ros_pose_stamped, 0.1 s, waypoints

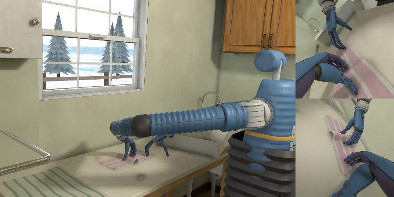R 659 152 21, -4 -3 -100, 81 59 -5, 116, tips 15 -27 139, 23 111 142, 6 110 142, -11 111 137. L 758 335 18, 0 1 -100, 0 100 1, 61, tips 15 -3 143, 23 -80 142, 6 -79 142, -10 -80 138. Camera -521 1585 703, 66 -73 -16, -73 -68 5
right_pose: {position: {x: 0.6587, y: 0.1518, z: 0.0206}, orientation: {x: -0.454, y: -0.891, z: 0.023, w: 0.012}}
right_gripper: {position: 0.1162}
right_thumb: {thumb_x: 0.0148, thumb_y: -0.0266, thumb_z: 0.1387}
right_index: {index_x: 0.0226, index_y: 0.1110, index_z: 0.1423}
right_middle: {middle_x: 0.0060, middle_y: 0.1104, middle_z: 0.1424}
right_ring: {ring_x: -0.0108, ring_y: 0.1113, ring_z: 0.1371}
left_pose: {position: {x: 0.7578, y: 0.3354, z: 0.0183}, orientation: {x: 0.002, y: -1.000, z: -0.004, w: 0.000}}
left_gripper: {position: 0.0614}
left_thumb: {thumb_x: 0.0151, thumb_y: -0.0030, thumb_z: 0.1432}
left_index: {index_x: 0.0234, index_y: -0.0796, index_z: 0.1421}
left_middle: {middle_x: 0.0058, middle_y: -0.0792, middle_z: 0.1421}
left_ring: {ring_x: -0.0104, ring_y: -0.0795, ring_z: 0.1378}

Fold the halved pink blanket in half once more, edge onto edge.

right_pose: {position: {x: 0.6584, y: 0.1517, z: 0.0200}, orientation: {x: -0.454, y: -0.891, z: 0.025, w: 0.013}}
right_thumb: {thumb_x: 0.0148, thumb_y: -0.0266, thumb_z: 0.1391}
right_index: {index_x: 0.0228, index_y: 0.1104, index_z: 0.1417}
right_middle: {middle_x: 0.0060, middle_y: 0.1114, middle_z: 0.1423}
right_ring: {ring_x: -0.0108, ring_y: 0.1111, ring_z: 0.1370}
left_pose: {position: {x: 0.7568, y: 0.3323, z: 0.0137}, orientation: {x: 0.001, y: -1.000, z: 0.003, w: 0.000}}
left_gripper: {position: 0.0596}
left_thumb: {thumb_x: 0.0141, thumb_y: -0.0030, thumb_z: 0.1432}
left_index: {index_x: 0.0234, index_y: -0.0785, index_z: 0.1421}
left_middle: {middle_x: 0.0057, middle_y: -0.0790, middle_z: 0.1424}
left_ring: {ring_x: -0.0104, ring_y: -0.0797, ring_z: 0.1378}
